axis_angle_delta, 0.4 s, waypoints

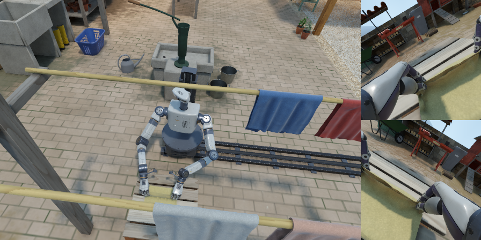R 770 -138 305, 22 25 -94, 94 19 27, 0, tips 15 42 126, 19 54 127, 4 49 127, -13 47 121, -28 49 109. L 751 69 309, 28 -20 -94, -96 -1 -28, 0, tips 18 -41 126, 24 -53 126, 5 -49 127, -13 -47 121, -28 -49 109. Base. Camera 1535 221 2065, -69 -11 -72, -21 98 4

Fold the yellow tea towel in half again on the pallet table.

right position: 1.2 0.1 -1.8; rotation: -0.90 0.29 -0.31 0.7; thumb: 0.3 2.4 -0.9; index: 0.0 -1.9 -0.7; middle: 0.1 -0.8 -0.4; little: 0.0 0.0 0.0
left position: 1.7 0.2 -1.7; rotation: 0.51 0.86 0.06 1.0; thumb: -0.1 -2.5 -0.9; index: -0.4 1.6 -0.6; middle: 0.0 0.8 -0.4; ring: 0.0 0.0 0.0; little: 0.0 0.0 0.0
base: 0.0 0.0 0.0
